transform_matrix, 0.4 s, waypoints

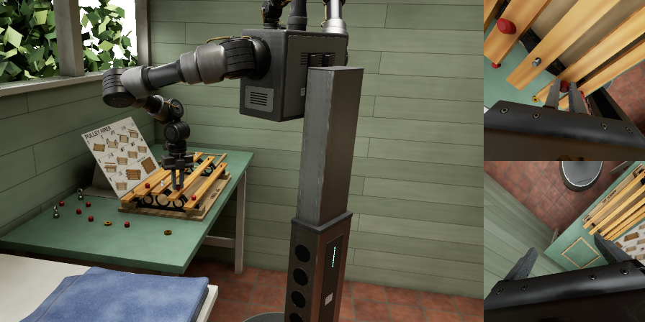R 429 -317 563, 0 0 -100, 0 100 0, 110. L 364 256 105, 0 0 -100, -36 -93 0, 17. Base. Camera -768 1102 642, 66 -69 -30, -72 -70 3
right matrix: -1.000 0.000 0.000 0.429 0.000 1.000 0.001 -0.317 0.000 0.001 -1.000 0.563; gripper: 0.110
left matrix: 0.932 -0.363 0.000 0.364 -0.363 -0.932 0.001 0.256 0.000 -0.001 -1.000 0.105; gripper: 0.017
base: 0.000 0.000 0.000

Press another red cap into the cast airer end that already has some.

right matrix: -1.000 0.000 0.001 0.429 0.000 1.000 0.001 -0.318 -0.001 0.001 -1.000 0.563
left matrix: 0.932 -0.363 0.003 0.364 -0.363 -0.932 0.000 0.256 0.002 -0.001 -1.000 0.099; gripper: 0.000
